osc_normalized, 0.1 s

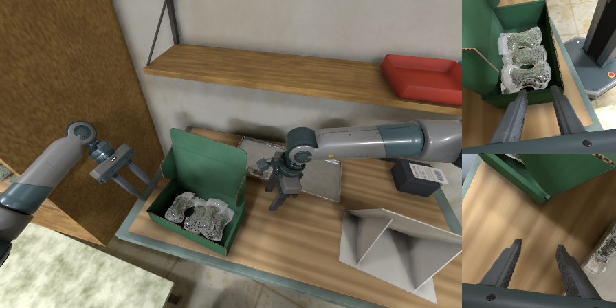R 504 -135 941, 5 14 -99, 100 7 6, 59. L 522 280 952, -25 -59 -76, -92 40 -1, 40. Base. Head 0 46. Camera 136 1 1538, 69 0 -72, 0 -100 0

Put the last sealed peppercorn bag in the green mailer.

[0.119, -0.008, -0.033, 0.022, 0.004, -0.098, 0.07, 0.000, 0.000, 0.000, 0.000, 0.000, 0.000, 0.37, 0.000, 0.000, 0.000, 0.000, 0.000]
